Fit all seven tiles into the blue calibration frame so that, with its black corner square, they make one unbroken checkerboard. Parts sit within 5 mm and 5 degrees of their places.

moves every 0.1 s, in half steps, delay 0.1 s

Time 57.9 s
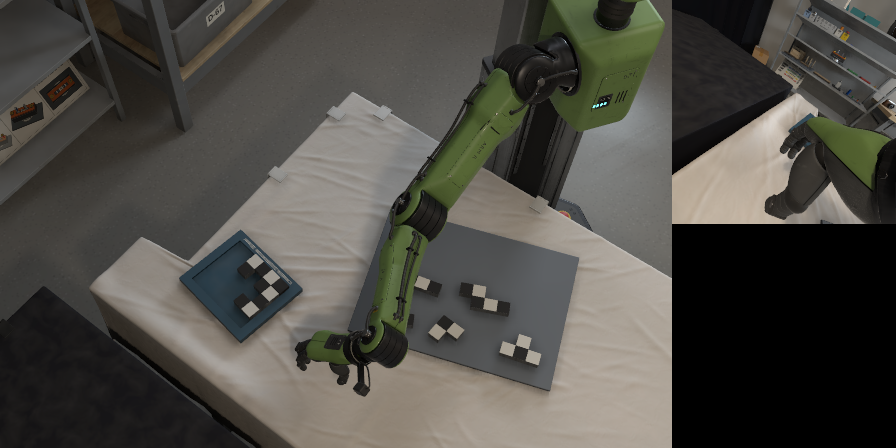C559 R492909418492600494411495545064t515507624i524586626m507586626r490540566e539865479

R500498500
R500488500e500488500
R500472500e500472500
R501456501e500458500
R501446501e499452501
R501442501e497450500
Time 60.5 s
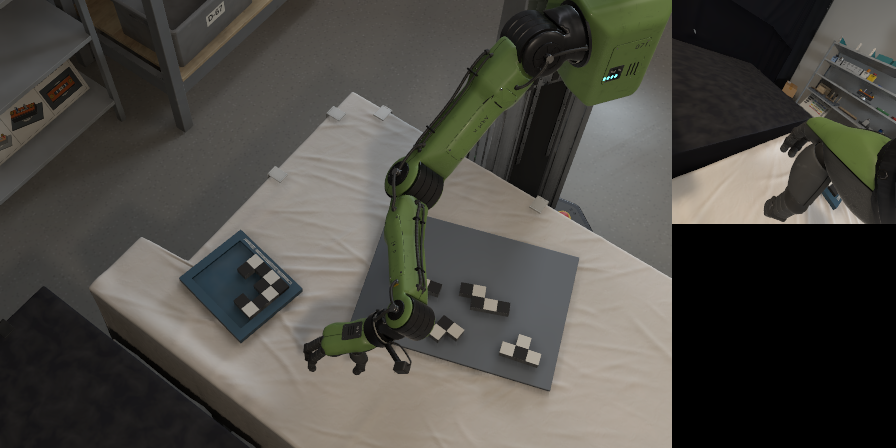C559 R499894414484598490402485508069t515505624i524589626m507589626r490540566e536853490

R538514496500470506500
R542514500501468504500
R547514501501468504500
R550516501503468503500
R551516503501468501500
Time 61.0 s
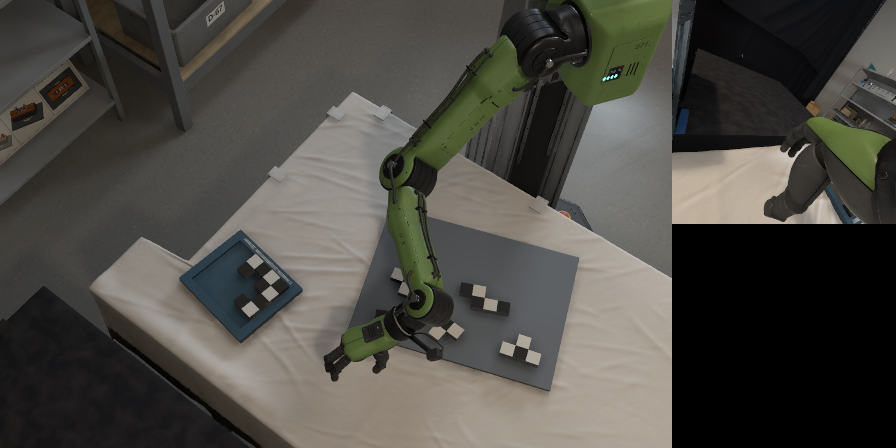C559 R509897414482597486404480480069t515505624i524589626m507589626r490540566e534857498

R554516508501468501500
R555516512501470501500
R557518517501468501500
R560518519501468501500
R562516525503468500500
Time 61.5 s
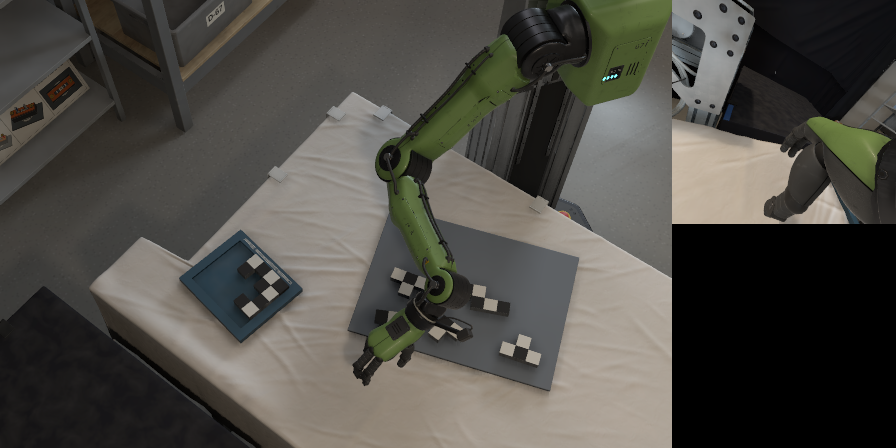C559 R522901416485597483414478454069t515505624i524589626m507589626r490540566e532859507

R562514528501470499500
R564516532501468499500
R567518535503468497500
R570518538503468497500
R571518542503468494500
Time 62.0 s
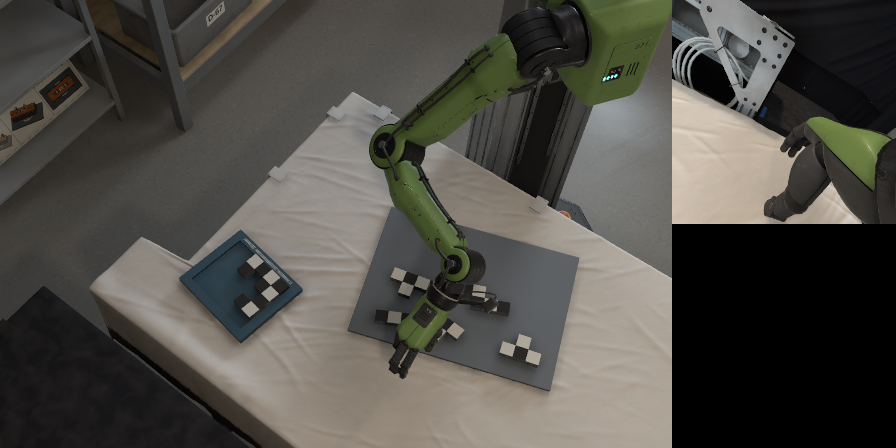C559 R538905423490598481431479431069t515505624i524589626m507589626r490540566e529861516

R570518549503470494500
R568516556503472494500
R565516562504472493500
R564516566506474494500
R558518569507476493500
